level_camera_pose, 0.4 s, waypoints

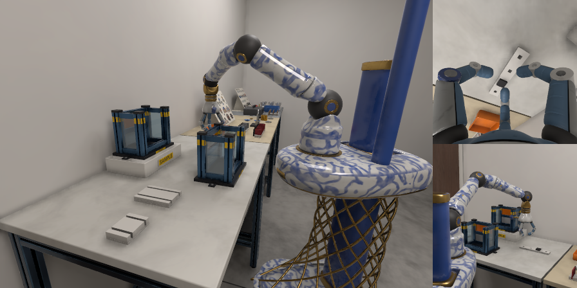R -25 247 1110, 1 100 -1, -94 1 33, 44, tips 0 -30 132, 26 15 133, -26 15 133. Base. Camera 355, 0 28 96, 100 -1 0
R494562527501600499406501533044t500500500i500500500m500500500 B500500500

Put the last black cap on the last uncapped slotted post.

R491575551500600500405500532044i501500500m499500500
